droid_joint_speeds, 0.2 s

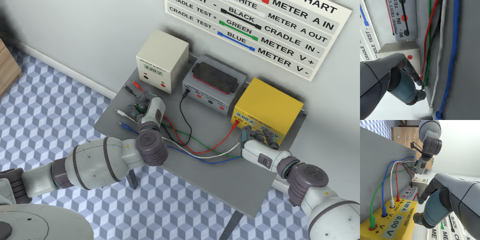R joints 103 66 -114 110 5 13 -2, 690 -191 154, 81 31 -50, -33 94 5, 16, tips 21 33 153, 23 83 155, 8 55 93. L joints 34 23 -44 108 -41 -93 10, 641 217 27, 15 85 -50, -99 15 -5, 5, tips 21 -40 153, 23 -77 155, 8 -54 93. Torso joints 510. Base. Camera 156 -221 1290, 36 20 -91, 49 -87 0

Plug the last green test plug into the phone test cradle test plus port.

[0.00, 0.00, 0.00, 0.00, 0.00, 0.00, 0.00, 0.86, 0.000, 0.000, 0.000, 0.000, 0.000, 0.000, 0.000, 0.000, 0.000, 0.00, -0.01, 0.00, -0.05, -0.01, 0.03, 0.03, 0.95, 0.000, 0.000, 0.000, 0.000, 0.000, 0.000, 0.000, 0.000, 0.000, 0.000, 0.000, 0.000, 0.00]
